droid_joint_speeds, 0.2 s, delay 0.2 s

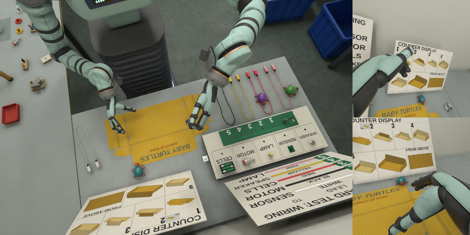R joints 2 16 -33 120 -2 -71 117, 435 -92 90, 49 55 -68, 78 -63 5, 81, tips 13 -10 103, 18 89 104, 3 90 105. L joints 52 53 -31 100 97 -57 88, 555 106 332, -7 -89 -44, -98 -2 20, 0, tips 54 -80 67, 19 -68 88, 4 -71 94. Torso joints 304. Base. Camera 745 66 853, -33 4 -94, 28 96 -6

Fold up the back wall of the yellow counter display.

[0.01, -0.02, -0.01, 0.00, -0.01, -0.02, 0.00, 0.00, 0.000, 0.000, 0.000, 0.000, 0.000, 0.000, 0.000, 0.000, 0.000, 0.00, 0.00, 0.00, 0.00, 0.00, 0.00, -0.01, 1.00, 0.000, 0.000, 0.000, 0.000, 0.000, 0.000, 0.000, 0.000, 0.000, 0.001, 0.000, 0.000, 0.00]
